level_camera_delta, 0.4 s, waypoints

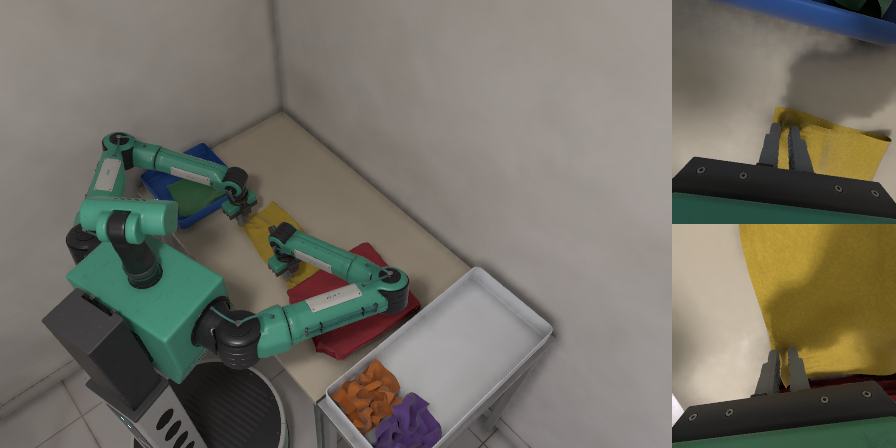R -156 1518 969, 0 100 0, 77 0 64, 12. L -326 1516 1193, -1 100 0, 74 0 67, 12. Base. Camera 1543, 0 79 61, 100 0 0

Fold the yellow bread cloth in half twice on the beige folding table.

R496498497 L497498498500500500500 B500500500
